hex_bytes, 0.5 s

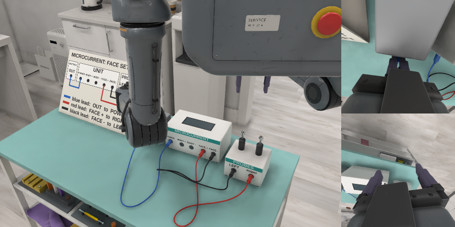R 294 575 1037, 0 100 0, 100 0 -10, 94. L -136 719 942, 4 100 7, 84 0 -54, 11. Base. Camera 1549, -2 55 84, 100 4 0

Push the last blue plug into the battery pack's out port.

8008008008008008000008347FA807800800800FFF800800800
